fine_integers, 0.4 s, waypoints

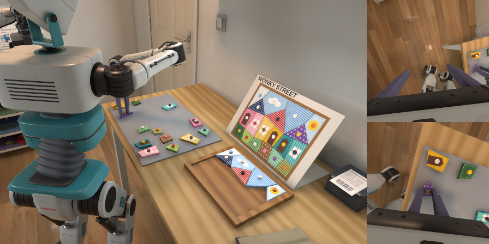R 393 -92 813, 0 0 -100, 72 -70 0, 29. L 332 280 1045, 0 0 -100, 50 -87 0, 128. Base. Camera -713 -571 1451, 85 13 -52, 15 -99 0
39308,-9175,81317,28924,12237,14,2883,33178,27958,104509,-30309,-8152,-52,12800,0,0,0

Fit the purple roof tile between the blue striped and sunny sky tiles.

39361,-9159,81680,28930,12229,17,0,33178,27957,104509,-30309,-8150,-52,12800,0,0,-2
